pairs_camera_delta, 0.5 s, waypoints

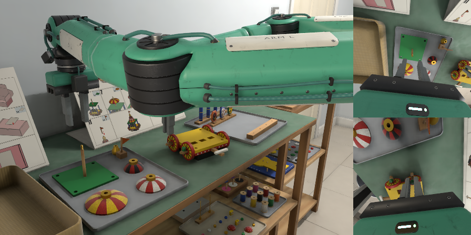R -25 36 970, 0 95 33, -59 -27 76, 11. L -245 3 793, 0 94 33, 74 -23 64, 30. Base. Camera 436, 0 -94 -33

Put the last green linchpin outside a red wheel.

R: position x=+0 y=+18 z=+6 rotation rx=+0.3 ry=+0.1 rz=-0.3 grip=-11 | L: position x=+0 y=+0 z=+0 | base forward=+1 left=+1 turn_left=+0.0
